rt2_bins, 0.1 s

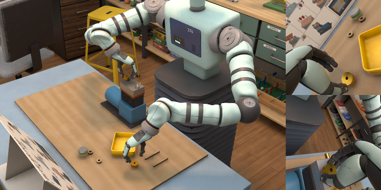R 400 -30 1003, -1 -1 -100, -58 81 0, 21, tips 14 23 104, 18 56 105, 4 56 105. L 573 244 860, 0 0 -100, -98 18 0, 38, tips 12 -14 105, 17 -65 106, 3 -65 105. Base. Camera 1161 1010 1767, -53 -65 -55, -78 63 1

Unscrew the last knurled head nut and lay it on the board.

0 128 128 128 130 127 137 237 128 121 130 129 133 130 128 130 129 128 128 128 128 128 128 135 128 128 128 128 128 128 128 128 128 128 128 128
